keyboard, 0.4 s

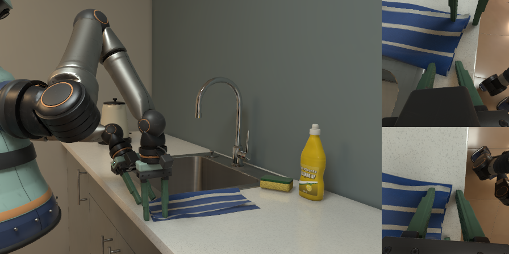R -82 337 846, 5 100 0, -92 4 -38, 36. L -123 335 960, 51 71 -49, -73 4 -69, 35. Camera 1260, 0 13 99, 100 -2 0

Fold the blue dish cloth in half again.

R> d5 w2 x18 L> d4 r3 w4 x17
